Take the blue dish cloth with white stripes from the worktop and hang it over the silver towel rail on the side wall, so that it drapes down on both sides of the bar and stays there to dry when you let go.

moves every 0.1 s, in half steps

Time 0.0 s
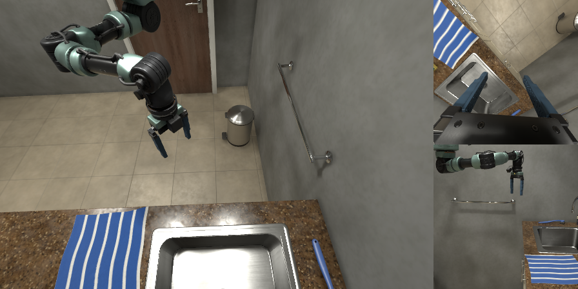C555 R464617333500600500568500573080e399563370

hold
R500504500
R500516500e500516500
R500530500e500532500
R500542500e500542500
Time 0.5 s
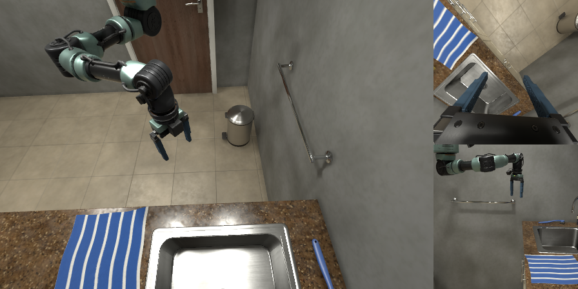C555 R464622333500600500568500573080e399566370

R500552500e500546500
R500550500e500546500
R500546500e500546500
R500544500e500544500
R500542500e500544500
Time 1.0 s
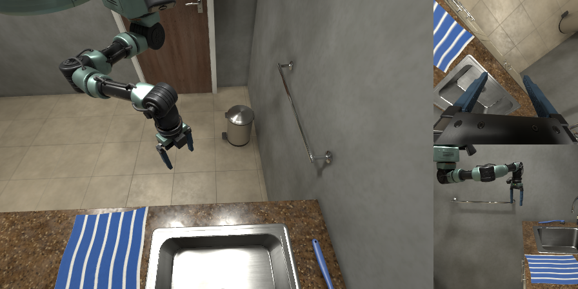C555 R464636333500600500568500573080e399579370

R500542500e500544500
R500542500e500542500
R500536500e500538500
R500522500e502528500
hold
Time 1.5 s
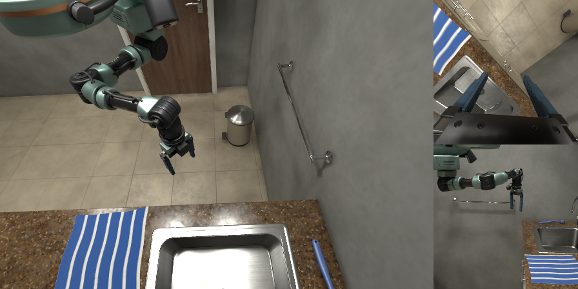C555 R464645333500600500568500573080e399590370

hold
hold
hold
hold
R491510489498504498500
R478520478494508497497
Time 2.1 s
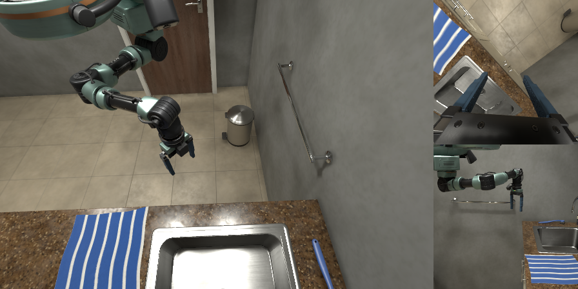C555 R463645332500600499569500572080e399591370

R461532462490514495500
R449540447487520493494
R442548436485522492500
R436552430483524492497
R434554429483526492500e466528523
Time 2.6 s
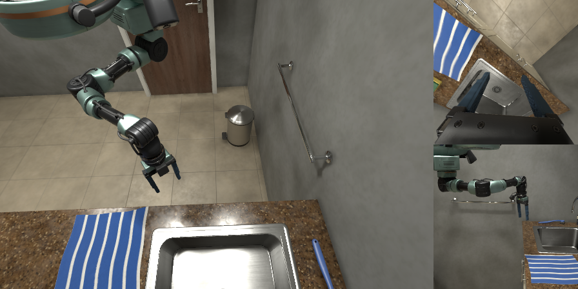C555 R449657317505599486581504558071e389599375

R434554431483526492500e470526523
R432554429483524490500e476532520
R432554429483524490495e482536516
R432552429483526492500e489538515
R432552429483526492497e495538512
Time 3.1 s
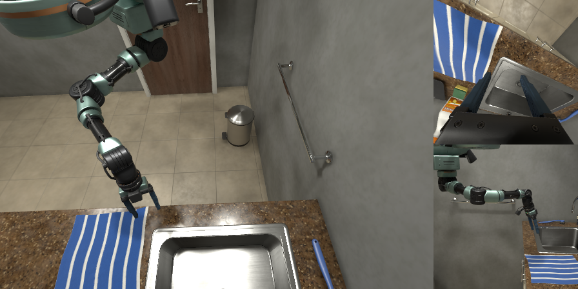C555 R432671300508595471592504539066e384608380

R432554429481526492500e501538506
R434552429481524492500e508538503
R438548436483522492500e512532499
R445542442485520492497
R458530456488516495500
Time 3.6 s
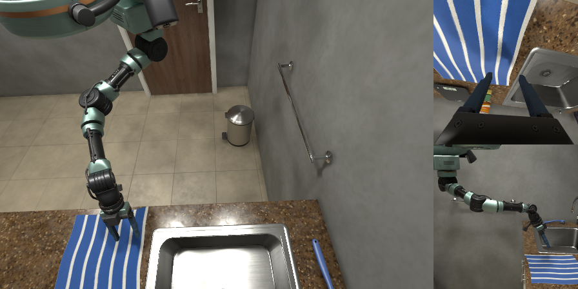C555 R412686280506588454599501514060e386618381

R473520469492512497500
R487510485
R496502496
hold
hold
hold
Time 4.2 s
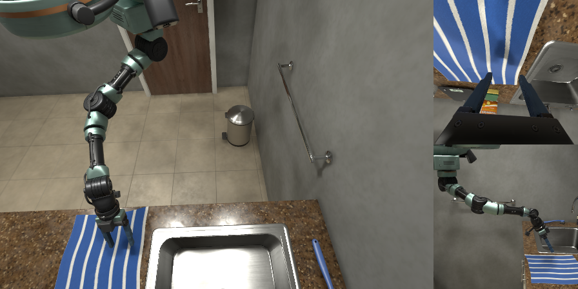C555 R408689276504587450600500509060e389620380

R502512498
R504526496
R505542494
R505552492
R505550494
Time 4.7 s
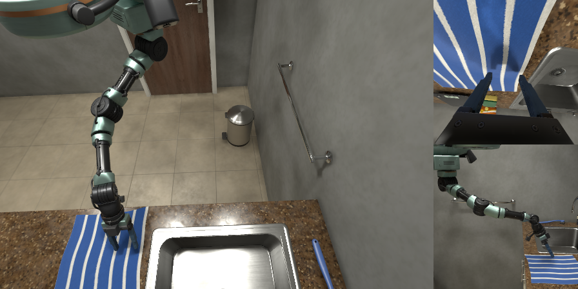C555 R409697275505587451600500509060e393624378

R502540498
R500530500
R500524500498500500494
R502514500
R502510502502500500490
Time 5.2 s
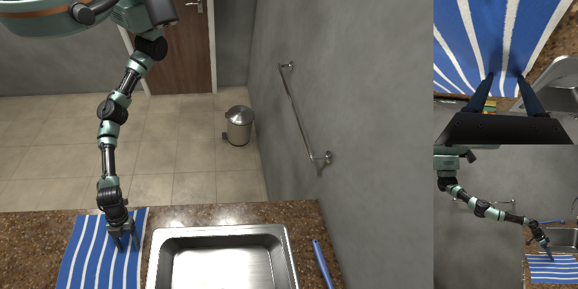C555 R409704274505586449600500509048e397627378

R502510502
R504508502502502500490
hold
R502508504502500500490
R504508504
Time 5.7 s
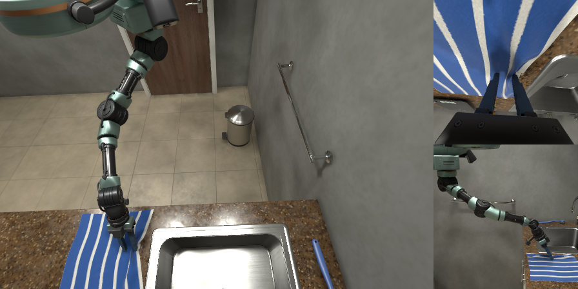C555 R410704274505586450600500509028e397627377

R502508502502500500490
R504508502
R502508502502500500491
R502506502
R502506504502500500495
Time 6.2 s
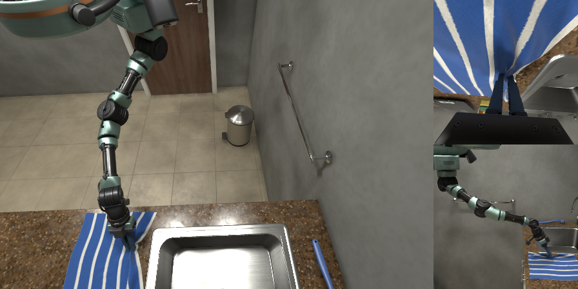C555 R411704274505586450600500509004e398627377

hold
R502506502
R504506502
hold
R504506502500500500490
hold
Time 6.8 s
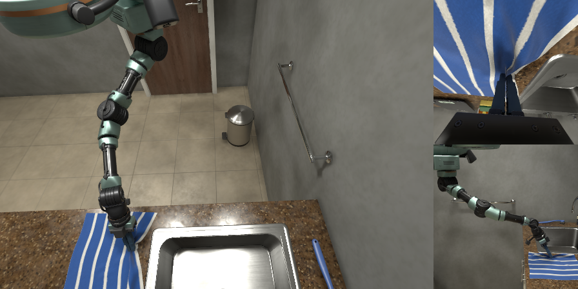C555 R411704274505586450600500509002e397627378

hold
R502506502502500500500
R502504504
R501490506
R503472506500500498500e475484506
R507444509498500496500e461472512
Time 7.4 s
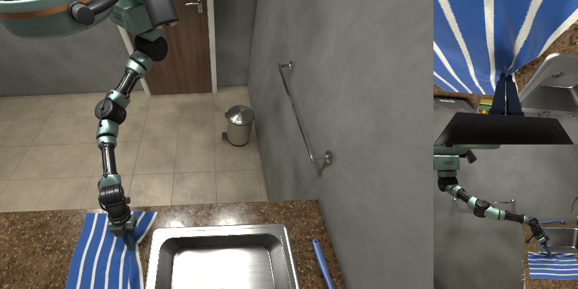C555 R412701275505586450600499509002e395626378

R507424515499500494500e454470516
R510408517499500494500e454464518
R512400517499500494500e458460514
R516398520499500492500e462460514
R520398522499500492500e468462515
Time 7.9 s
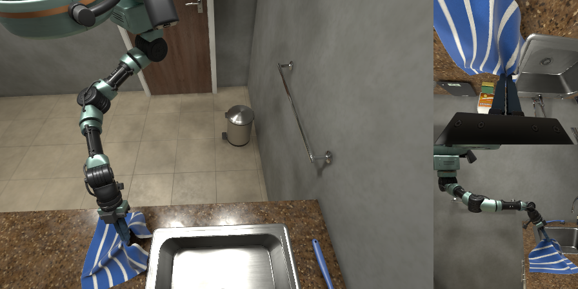C555 R415676280510585448599494509002e382616383

R526400525499500490500e473462513
R534404527499500488500
R539408530499500488500
R547410533499500488500
R555416537501500486500e489466505
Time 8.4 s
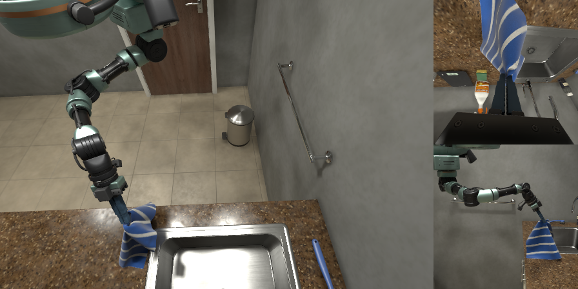C555 R425649288518582446598484508002e376607387

R562422540502500484500
R570430541500500482500
R574438543500500482500
R580446546502500480500e505486494
R586452548502500480500e507486493
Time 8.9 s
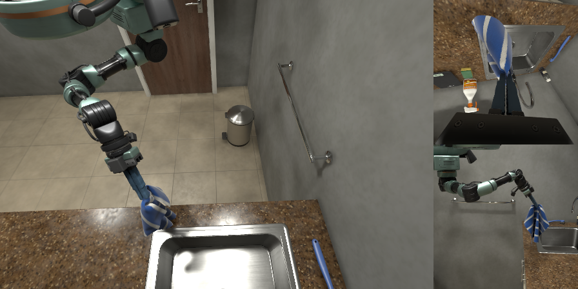C555 R445630300531579446594468507002e376601387

R590460549502500480500e511492489
R590466549502500480500
R592468549502500480500
R592472551502500480500
R589472555502500480500e526498478
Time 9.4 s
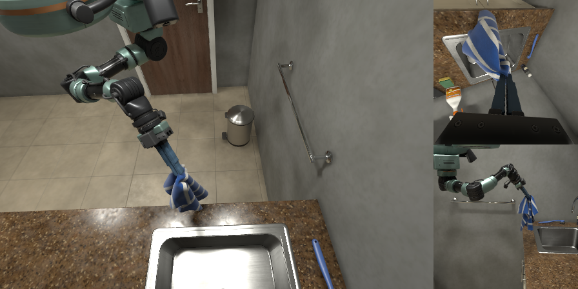C555 R471620313545572447587451506002e381601382

R587470557504498480500e526492478
R587468559504498480500e530490477
R585470560504498482500
R582470562504498484500
R582470564504496484500e543490472
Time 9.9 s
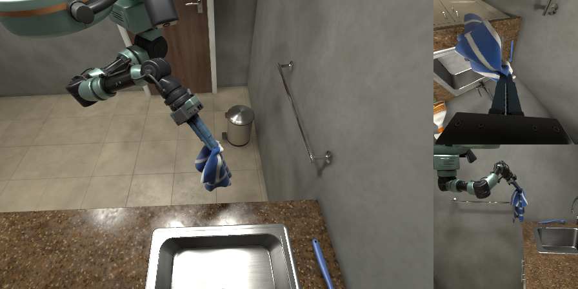C555 R495612330557565450577437505002e390598375

R580468564506496482500e547488474
R578468568506496482500e553488475
R576468570506496484500e552484477
R575470572505496486500e556480477
R573468573505494486500
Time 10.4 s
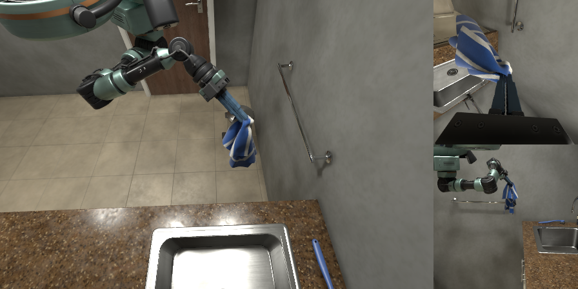C555 R517603348567558455567426504002e405594368

R571468573505494486500
R571470575505494486500e572478487
R569468577505494488500e573472491
R567468577505494488500e571478493
R569468577505494486500e575482497
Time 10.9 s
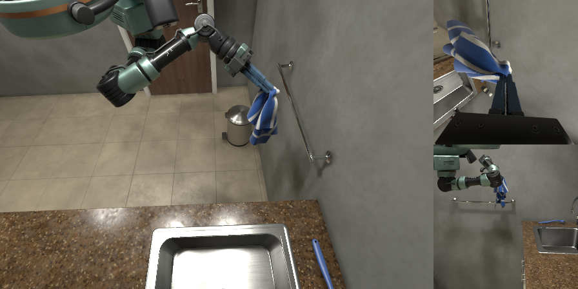C555 R537594369576552462558418504002e425587364

R569468579505492486500e578480503
R567468577505492488500e579478510
R569468575505494488500e579478514
R572472571507494487500e577484517
R576476564505494488500e576490521
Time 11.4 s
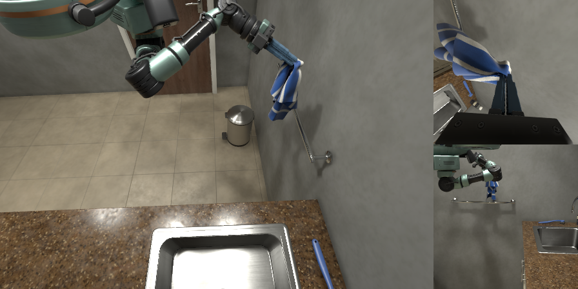C555 R557586390584545469548412502002e447581366

R579480554503494488500e576490527
R582486544503496490500
R585490536503496490500
R584494526503496490500e559506530
R576498519503496492500
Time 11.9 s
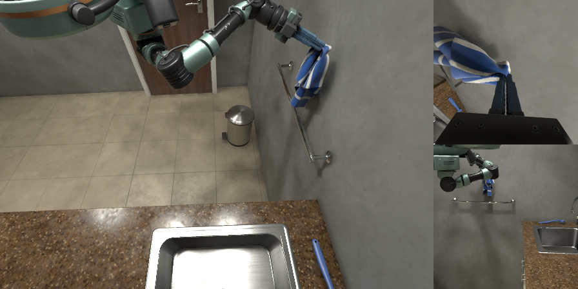C555 R581582402589538474540408501002e467580374

R557500512501496494500
R540500506
R520500502
hold
R498500498500500498500
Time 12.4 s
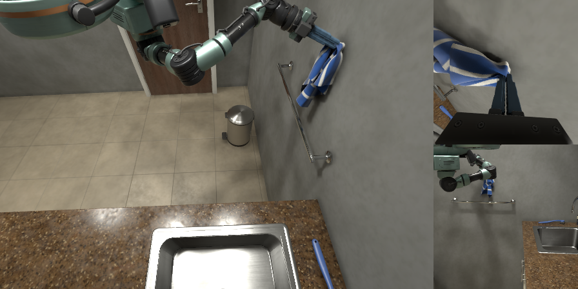C555 R590582404590536475538407502002e474582378

hold
R500500500
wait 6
R502502500
R506512499
R510526499500502500500e506506503
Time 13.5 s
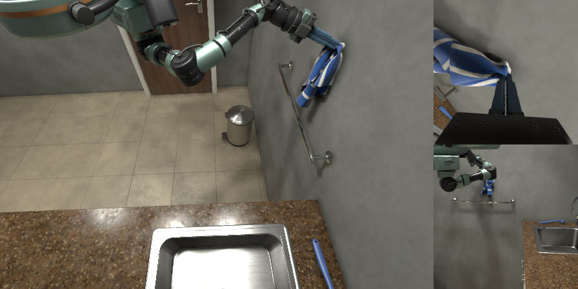C555 R590582404590536475537407502002e474583378

R510546503e506516501
R505562509500500502500e504532496
R500566516500500504500e508528501
R500560524501500506500
R499556530501500508500
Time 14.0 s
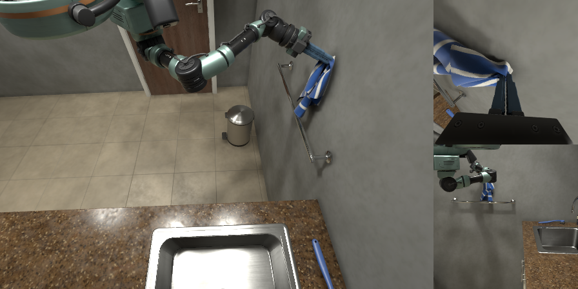C555 R592598407589538475540408501002e476589379

R499556530499500510500
R499556530499500508500e515510511
R497554528499500508500e517510514
R498544524499500508500e515516511
R498532518e511512509
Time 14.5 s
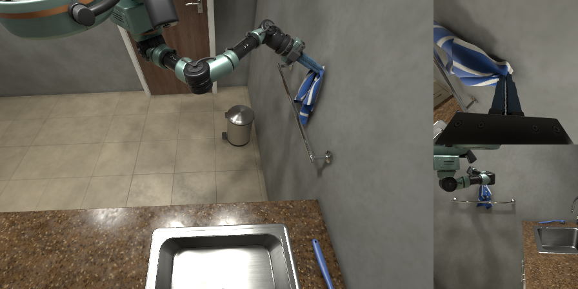C555 R592613415585545475547412501002e481593382

R499518510500500502500
hold
hold
hold
hold
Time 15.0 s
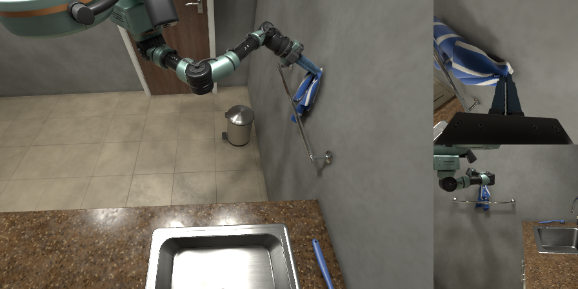C555 R592615416585546474548412502002e481594382

hold
hold
hold
hold
hold
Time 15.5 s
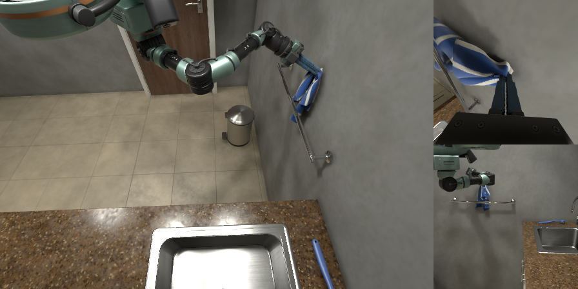C555 R592615416585546474548412502002e481594382

hold
hold
hold
hold
hold
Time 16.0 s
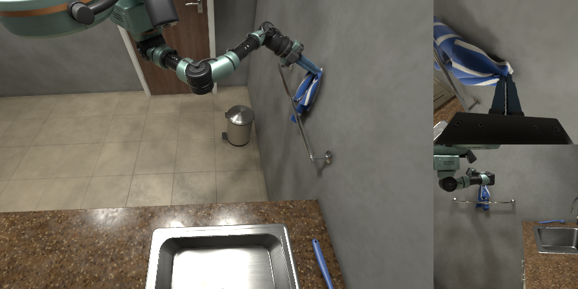C555 R592615416585546474548412502002e481594382

hold
hold
hold
R486502499500500502500
R468504499
R446504499502500504500
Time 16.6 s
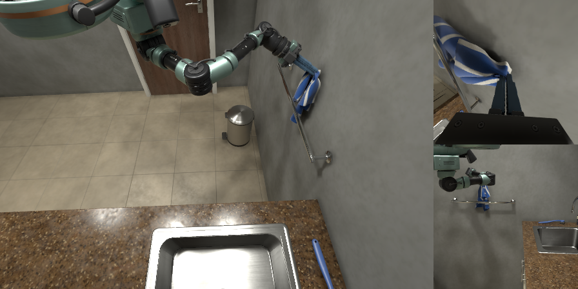C555 R588616416585547475549413502002e480594381

R430508495501500508500
R422514497499500510500e463514470
R424518497499500510500e466522475
R436534496499500510500
R450552497499500508500
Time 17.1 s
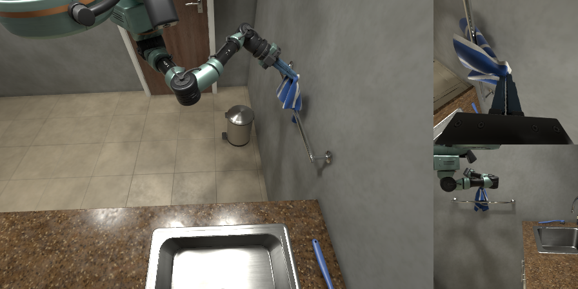C555 R568621415581553475555417502002e470599374

R460564498499502508500e484552494
R466570499499502508500e484558496
R466574499501500510500e480554498
R464574499501500510500e474566500
R464576499499500510500
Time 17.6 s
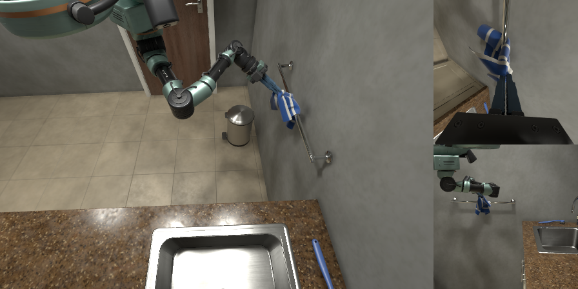C555 R559638415577559475561421501002e464614372

R470580499499500510500
R482584498499500510500e483534504
R498584500499500510500e493530507
R514580501499500508500e507526513
R528572503499500506500e510538521
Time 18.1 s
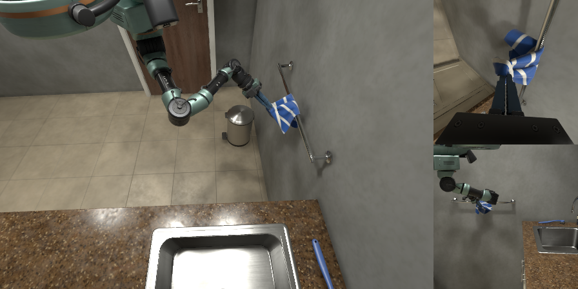C555 R555663415571565474568427502002e461625375

R538566502501500506500e511548529
R542556502
R536540501500500502500
R526528502
R514514501
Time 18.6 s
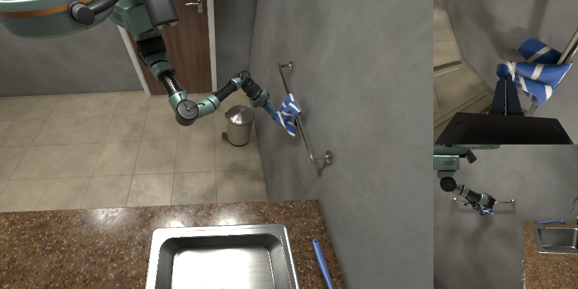C555 R565677415569568474571429502002e465633381

hold
R500498500
hold
hold
hold
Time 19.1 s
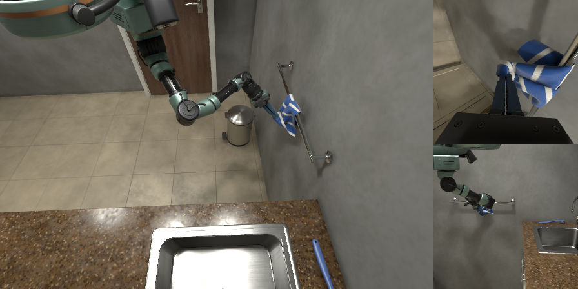C555 R566677415569568474571429502002e465633381

hold
hold
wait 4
R500500500500500500530
hold
hold
